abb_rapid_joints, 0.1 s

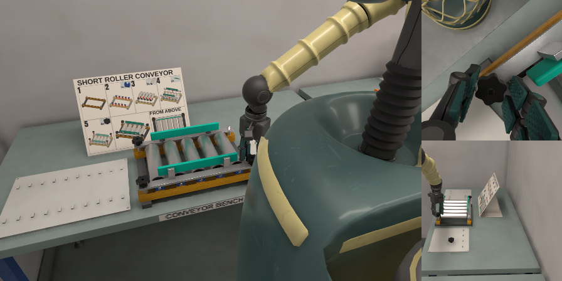R joints 128 31 50 134 -76 -56 144, 500 -62 98, 0 0 -100, 84 55 0, 42. Torso joints 603. Base. Camera -157 282 659, 79 -24 -56, -31 -95 -2
MoveAbsJ [128.4,30.6,49.8,134.1,-75.9,-55.8,144.1], vmax, fine, tool0;
g_MoveTo 42.4;
Set_torso [602.8];
Set_base [0.0,0.0,0.0];

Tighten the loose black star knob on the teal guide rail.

MoveAbsJ [128.3,30.6,50.0,134.1,-76.1,-56.0,147.5], vmax, fine, tool0;
g_MoveTo 47.3;
